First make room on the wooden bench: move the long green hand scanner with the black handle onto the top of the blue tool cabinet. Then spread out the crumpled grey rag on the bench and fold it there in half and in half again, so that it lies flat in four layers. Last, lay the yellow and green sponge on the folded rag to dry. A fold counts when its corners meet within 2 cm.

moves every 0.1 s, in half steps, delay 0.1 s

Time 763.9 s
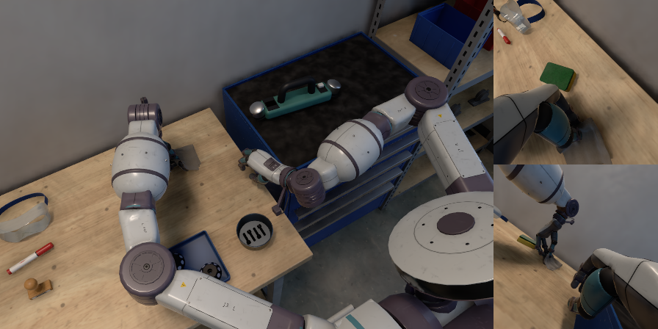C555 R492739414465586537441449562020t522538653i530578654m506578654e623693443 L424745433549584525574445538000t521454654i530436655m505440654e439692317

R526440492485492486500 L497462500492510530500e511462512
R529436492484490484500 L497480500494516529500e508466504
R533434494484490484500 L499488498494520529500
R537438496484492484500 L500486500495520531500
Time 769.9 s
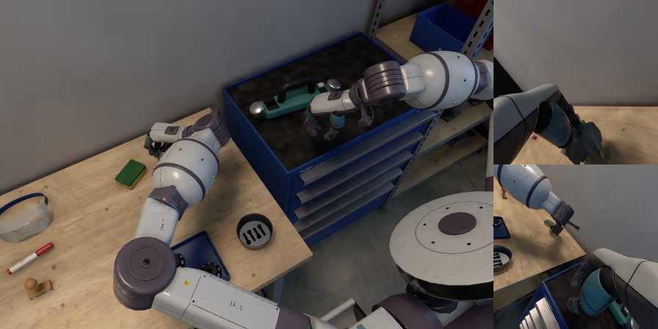C555 R545702421499600500414500551020t522538653i530578654m506578654e676679436 L419730430458591507589542484000t521453654i530436655m505440654e440675310

L543510492e502496503
L554514489e503494505
L555514491e504496509
L555520491e505500514
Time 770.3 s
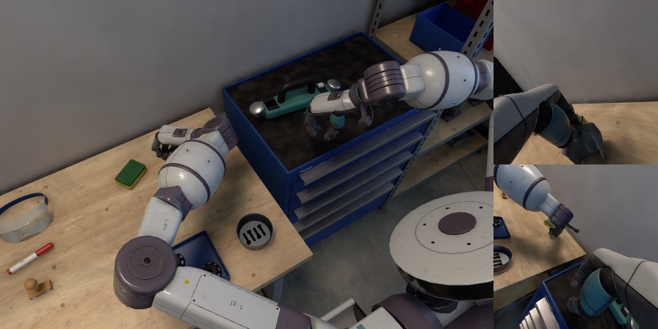C555 R545702421499600500414500551020t522538653i530578654m506578654e676679436 L428732428458590508589543484000t521453654i530436655m505440654e441675311

L555522491e505500514
L555524491e503506515
L555524491e504504517
L552526490499500498500e505504518
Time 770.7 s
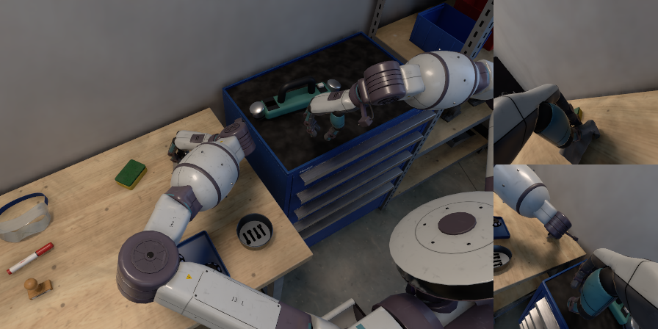C555 R545702421499600500414500551020t522538653i530578654m506578654e676679436 L440737426458590508589543483000t521453654i530436655m505440654e442675315

L552526490e507504520
L552528490e507508524
L550528491e507508524
L549526493e507508524
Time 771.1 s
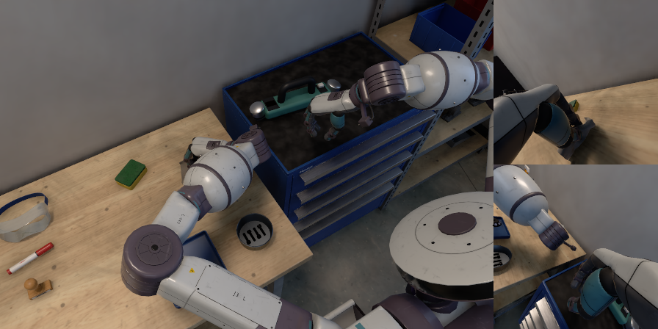C555 R545702421499600500414500551020t522538653i530578654m506578654e676678436 L451742424458591508589542483000t521453654i530436655m505440654e443677319

L547526491e507510524
L541522493e508506521
L534520493e509504520
Re500496497 L519510496e504504512
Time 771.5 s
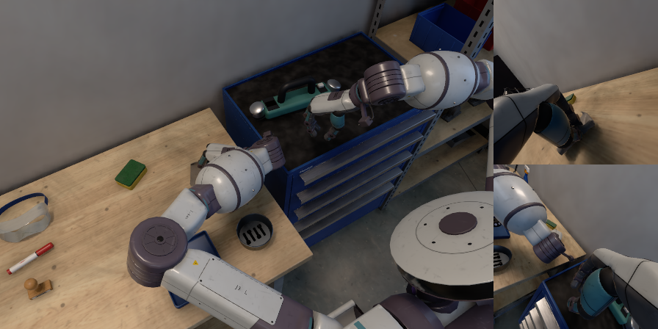C555 R545702421499600500414500551020t522538653i530578654m506578654e676679436 L460748422458591508589542483000t521453654i530436655m505440654e445678324

Le500504503
hold
hold
L500502500
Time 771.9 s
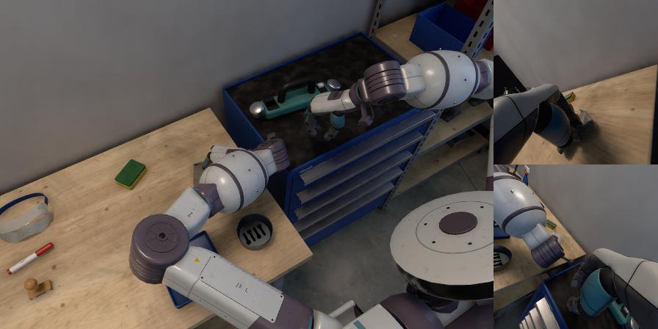C555 R545702421499600500414500551020t522538653i530578654m506578654e676678436 L462748422458591508589542483000t521453654i530436655m505440654e445679324

L501502502
hold
L501502502
hold
